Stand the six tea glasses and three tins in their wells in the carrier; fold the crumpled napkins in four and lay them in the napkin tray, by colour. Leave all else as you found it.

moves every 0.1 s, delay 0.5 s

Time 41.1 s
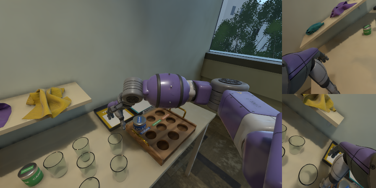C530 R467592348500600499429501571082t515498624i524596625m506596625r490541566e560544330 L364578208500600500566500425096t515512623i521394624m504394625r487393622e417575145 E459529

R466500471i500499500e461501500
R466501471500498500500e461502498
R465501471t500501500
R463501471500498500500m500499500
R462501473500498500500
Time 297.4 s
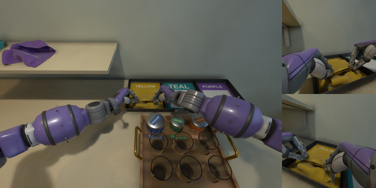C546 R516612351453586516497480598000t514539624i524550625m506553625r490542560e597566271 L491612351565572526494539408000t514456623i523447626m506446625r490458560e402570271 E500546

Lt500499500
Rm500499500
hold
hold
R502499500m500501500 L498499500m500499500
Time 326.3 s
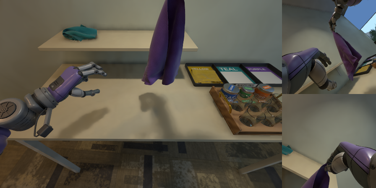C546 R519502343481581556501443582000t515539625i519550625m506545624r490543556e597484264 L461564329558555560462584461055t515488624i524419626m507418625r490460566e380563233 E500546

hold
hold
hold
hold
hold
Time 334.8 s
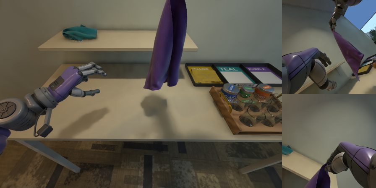C546 R519502343481581556501443582000t515539625i519550625m506545624r490543556e597484264 L461564329558555560462584461055t515488624i524419626m507418625r490460566e380563233 E500546

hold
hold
R495505502500499500500e499505507 L499502498501500499500
R490510505501498500500e497511515 L498504495
R485515508502497499500e496517521 L498506493501501498500
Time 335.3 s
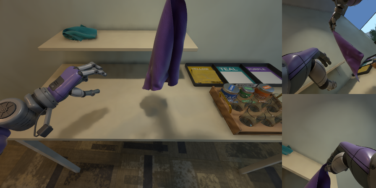C546 R519502343481581556501443582000t515539625i519550625m506545624r490543556e597484264 L461564329558555560462584461055t515488624i524419626m507418625r490460566e380563233 E500546

R482518509503496499500e495521524 L498507492502501498500
R481521510503496499500e493521524 L497509491502501498500
R480520510503495500500e492516520 L496509490502501498500
R480521509503495500500 L495510489502501498500
R481521508503495499500 L496511487503501497500
R483523507503495499500 L497513487503502497500
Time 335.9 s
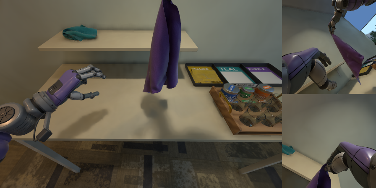C546 R514506346480580557498442581000t515539625i519550625m506545624r490543556e596488270 L460565327560552561464585462055t515488624i524419626m507418625r490460566e382567229 E500546

R486525504504495499500 L498513487503502497500
R492527499506496500500 L499513487503501497500
R498528493507497500500e504520505 L502513487503501497500
R504528488507498501500e508520501 L505513488502501497500
R508527485507498501500e512523498 L507514489502501497500
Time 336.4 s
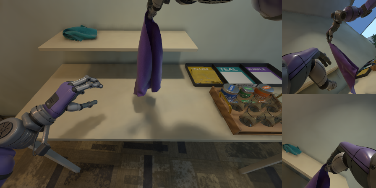C546 R504518351476577559490438577000t515539625i519550625m506545624r490543556e591497281 L458571321563546562467589467055t515488624i524419626m507418625r490460566e390579219 E500546

R510526484507498501500e514524496 L510514490502501497500
R510527484507499501500e512525497 L512513492502500497500
R509526485508499500500e510524496 L513511493503500497500e512505496
R508526486507499500500e510524496 L513510494e517507494
R509526485507498501500e510525494 L513511494502500498500e522510493
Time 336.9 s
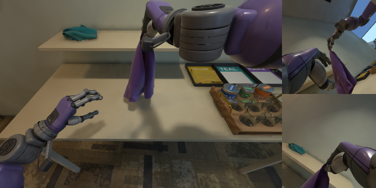C546 R502533347472569567485428568000t515539625i519550625m506545624r490543556e594509284 L460579313567539563472592473055t515488624i524419626m507418625r490460566e405590208 E500546

R510525485507498501500 L513511494502500498500
R510526485507499500500 L514511494502500498500
R509525485507499500500 L514511494502500497500
R509525484507499501500e507521492 L514512494502500497500
R510526483507499502500 L514511494502501498500
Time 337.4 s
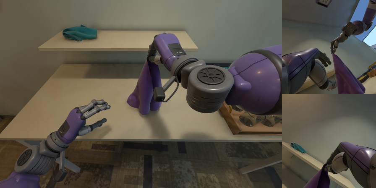C546 R507546340470560574485420558000t515539625i519550625m506545624r490543556e599520282 L466584310569533565476594477055t515488624i524419626m507418625r490460566e413594204 E500546

R509525483507499502500 L514510494502501498500
R510525484508500502500 L514511494502500498500
R510524483508500502500 L513511494502500498500
R510523483508500502500 L512510494502500498500
R510524482508500503500 L512509495502500498500
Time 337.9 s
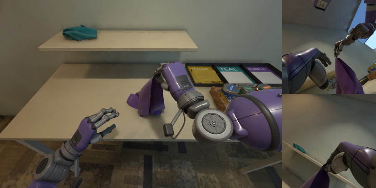C546 R512559332467549581485413547000t515539625i519550625m506545624r490543556e603533278 L474590307570527566481596481055t515488624i524419626m507418625r490460566e424598201 E500546

R510524482507500503500e502522488 L512509495501500498500
R510524483507500502500 L511508496501500498500
R510523483508500502500e501521487 L509507496502500499500
R510523483508499503500e500522485 L508506497502500499500
R510522483507500503500 L508506497501501499500
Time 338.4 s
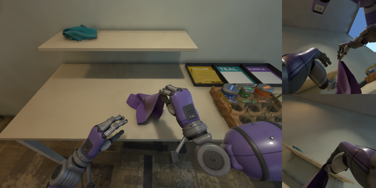C546 R518573321465534587489406532000t515539625i519550625m506545624r490543556e606548271 L481596303571521567485598486055t515488624i524419626m507418625r490460566e435600198 E500546

R508520485506500502500 L507505497501501499500
R506518487505500501500 L505505497501500499500
R505514490504500501500e498513492 L504504498e502500500
R504510494503500501500e499511491 L504504499500500499500e501500500
R503506497502500501500 L503503499
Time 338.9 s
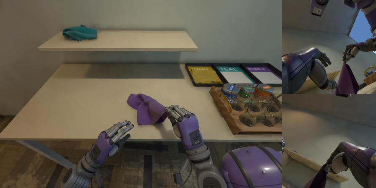C546 R523584313463521591493402520000t515539625i519550625m506545624r490543556e606558265 L486599301572517568487598488055t515488624i524419626m507418625r490460566e440601198 E500546

R501502499
hold
hold
hold
hold
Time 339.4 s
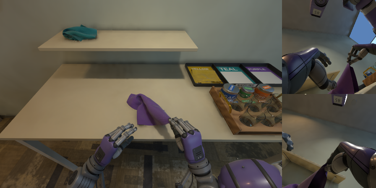C546 R526592307463513592495401512000t515539625i519550625m506545624r490543556e605565261 L489602300572515568489599489055t515488624i524419626m507418625r490460566e442601198 E500546

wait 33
R504502501 L504501502499498501500
R508504501 L509502505498497502500t500499500i500501500m500501500
R512506501499500499500 L515503507496495503500
R514508502 L518505508495494504500t500498500i500502500m500502500
R515509503499500500500 L521506509494493505500t500495500m500502500r500500499e513499496
R515509502499500500500 L521506509494493505500t500499500m500501500r500499500e508500498
R509505501 L513504505496495503500e497500500
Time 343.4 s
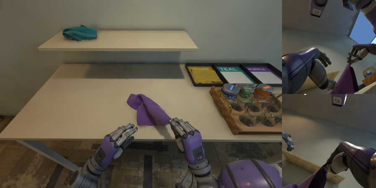C546 R527592307463512592496401511000t515539625i519550625m506545624r490543556e605566261 L490602300571516568489599489055t515488624i524419626m507418625r490460566e443601197 E500546

Le488500502
R501500500 L501500501t500499500i500501500m500501500e487500503
R506504501499501500500 L509502504497497502500t500499500r500501500e495501503
R513508502 L518505508495494504500i500502500m500502500e508502502
R515509502499500499500 L521506509494493505500t500496500i500503500m500502500r500500499e515502502
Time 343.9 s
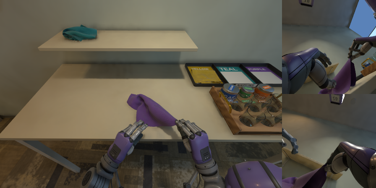C546 R535597308463514592495401513000t515539625i519550625m506545624r490543556e608563258 L500605305561528574483596477049t515485624i524420626m506420625r490460566e449601197 E500546

R514508502 L518505509495494504500t500499500i500501500m500501500r500500499e513501503
R508504501 L510503505497497502500r501500500e503501504
Rm499489493 L503501501499499501500r500500501e494501503
R500500500 L500500500e491501503
R504502501499500500500 L505501502498498501500e498501504
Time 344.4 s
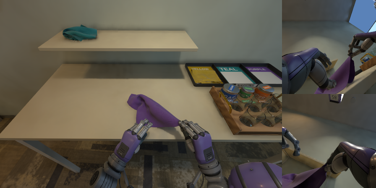C546 R538599309464515592495401514000t515539625i519550625m506545624r490543556e608563257 L504607307556534576481594472048t515485624i524422626m506422625r490460566e447602198 E500546

R508505501 L510503505497497502500e507501503
R506504501 L509502503498497502500e506501502
L503501501e499501502
R500500500 Li500501500e495501503
R502501500 L503501502499499501500
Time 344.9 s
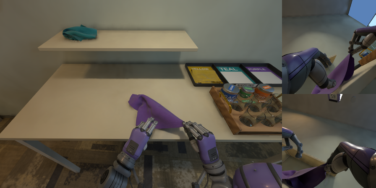C546 R541601309463516592494401514000t516540625i519551626m505543623r490543556e609562256 L509608310550540577479592466046t515484624i524423626m506423625r490460566e448602200 E500546

R505503501 L507502503498498502500
hold
R501501500
L500500500
R500500500
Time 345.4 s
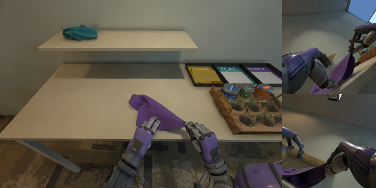C546 R544602309463516592494401515000t516540625i519551626m505543623r490543556e610562256 L512609311546543578479590463046t515484624i524423626m506423625r490460566e449603201 E500546

hold
hold
hold
L502500500500501500500
L505501500500502500500
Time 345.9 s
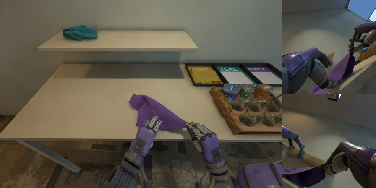C546 R545603310463517592494401515000t516540625i519551626m505543623r490543556e610562255 L514610312544545578478589461046t515484624i524423626m506423625r490460566e451603201 E500546

L506501499500503499500
L506500499501503499500
L505500499501503500500
L505500499500503500500
L505500499500503499500
L505501499
L505501499501502500500e503500502
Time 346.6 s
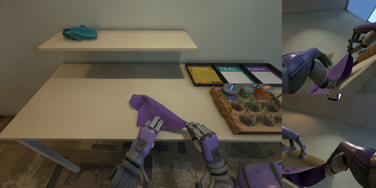C546 R545603310463517592494401515000t516540625i519551626m505543623r490543556e610562255 L515610312546545576477589461046t515484624i524423626m506423625r490460566e451603203 E500546

L506500499501503500500e502501503
L505500500500503500500e500501504
L505500500500503499500
L505500499501503499500
L505500499
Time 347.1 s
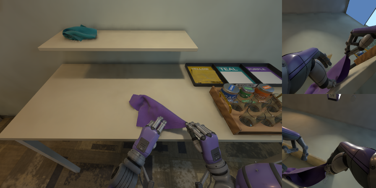C546 R545603310463517592494401515000t516540625i519551626m505543623r490543556e610562255 L519610311550544575476590463046t515484624i524423626m506423625r490460566e450604205 E500546

L505500499500502500500
L506500499500503500500
L505501500501503500500
L505500500501503499500
L506500500
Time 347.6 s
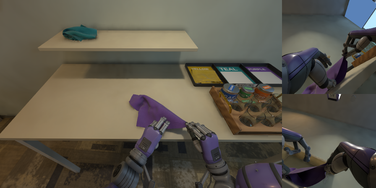C546 R545603310463517592494401515000t516540625i519551626m505543623r490543556e610562255 L521610311555542572475591466046t515484624i524423626m506423625r490460566e450604207 E500546

L506500500500501500500
L505500501500501500500
L505500502500501500500
L505500502500501500500
L505500502500501500500
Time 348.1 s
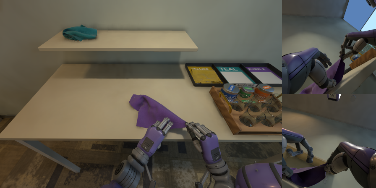C546 R545603310463517592494401515000t516540625i519551626m505543623r490543556e610562255 L525610310558541570474591468046t515484624i524423626m506423625r490460566e449605209 E500546

L505501502
L505501502
L505500503
L504500503
L504500503
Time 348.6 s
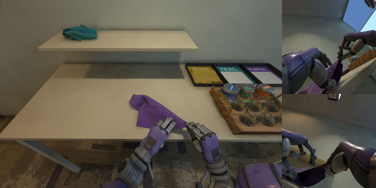C546 R545603310463517592494401515000t516540625i519551626m505543623r490543556e610562255 L528611311560541569473591469046t515484624i524423626m506423625r490460566e450605212 E500546

L503500504
L502500505
L501500506
L501500506
L501500506m500501500
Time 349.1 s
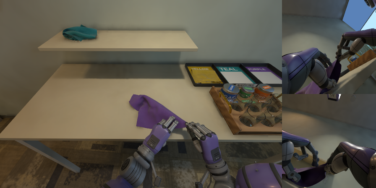C546 R545603310463517592494401515000t516540625i519551626m505543623r490543556e610562255 L530611312560541569473591469046t515484624i524423626m506423625r490460566e453606213 E500546

L500500505t500499500
L497499504
L495499504
L495499504
L496500504t500499500i500501500m500501500
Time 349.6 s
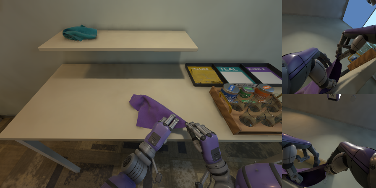C546 R545603310463517592494401515000t516540625i519551626m505543623r490543556e610562255 L531611315560541569473591469046t515484624i524423626m506423625r490460566e454606216 E500546

L495499503t500497500i500503500m500502500r500500499
L495499502t501492499i499505499m500504499r500500497
L495499501t500499500i500501500m500501500r500501500
L495500501i500498500m500499500r500500501
L501500500i500498500
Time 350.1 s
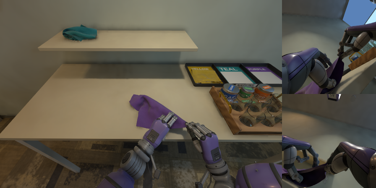C546 R545603310463517592494401515000t516540625i519551626m505543623r490543556e610562255 L529610318560541569473591469044t515483624i524424626m506424625r490460566e452606218 E500546

Li500499500
hold
hold
hold
L497500500t500499500
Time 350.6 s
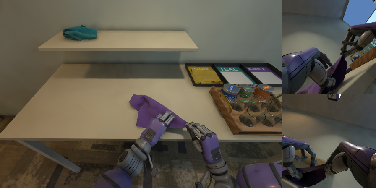C546 R545603310463517592494401515000t516540625i519551626m505543623r490543556e610562255 L527610319560541569473591469039t515480624i524426625m506426625r490460566e450606218 E500546

L494499500i500502500m500502500
L490499500t500496500r500500499
L488498500t500499500i500502500r500501500
L487498500t500497500i500502500m500501500r500500499
L486498500t500493499i500504499m500503499r500500498
L486498501t500499500i500501500m500501500r500499500
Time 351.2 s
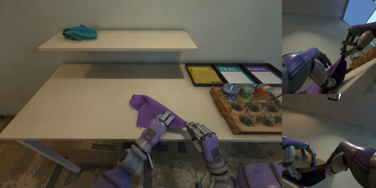C546 R545603310463517592494401515000t516540625i519551626m505543623r490543556e610562255 L527610318560541569473591469041t515480624i524425625m506425625r490460566e451606218 E500546

L486499501t500496500i500503500m500503500r500500499
L486499501t500502500i500499500m500499500r500500501
L486499501t500496500i500502500m500502500
L487499501t500502500i500501500
L488500501t500501500r500500501e488498501
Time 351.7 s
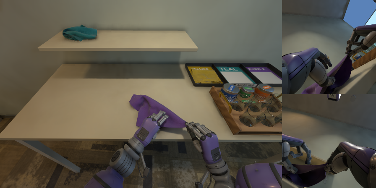C546 R545603310463516592494401515000t516540625i519551626m505543623r490543556e610562255 L519609319560541569473591469030t515474624i524430625m506428625r490460565e444606218 E500546

L489500501t500499500
L490500501t500493499i500502500m500502500r500500498
L492500500t500499500i500501500m500501500r500501500
L494500500t500496499i500503499m500503499r500500499
Lt500504501i500499500m500500501r500500501
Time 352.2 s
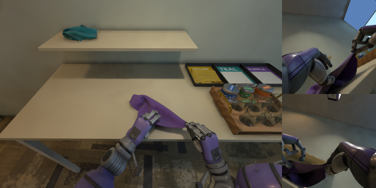C546 R545603310463516592494401515000t516540625i519551626m505543623r490543556e610562255 L513608319560541569473591469029t515474624i524431625m506430625r490460565e439605217 E500546

hold
Lm500499501
L500500500
hold
L500501500501499500500t500496500i500503500m500504499
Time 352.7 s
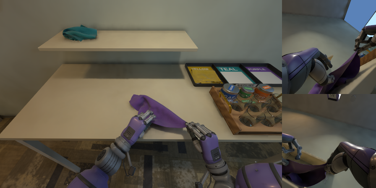C546 R545603310463516592494401515000t516540625i519551626m505543623r490543556e610562255 L508609319560541569473591469023t515471623i524433625m506433624r490460565e435605217 E500546

L500503500502497499500i500504501m500504500
L500505499502495498500t500495500i500504500m500505500
L501506498502494498500t500495500i500505500m500505500
L500507499502494498500t500498499i500502499m500501499
L500504500502496499500t499500500i500501500m500501500
Lt500499500i500501500m500501500
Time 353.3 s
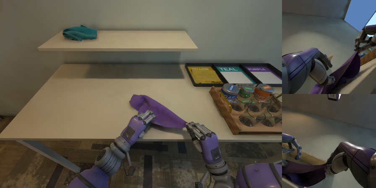C546 R545603310463517592494401515000t516540625i519551626m505543623r490543556e610562255 L508609319560541569474591469026t515474624i524432625m506433625r490460566e436605217 E500546

Lr500500499
Lt500498500i500503500m500503500r500500501
Lt500496500i500505500m500505500r500500501
Lt500496500i500505500m500505500
Lt500496500i500505500m500505500
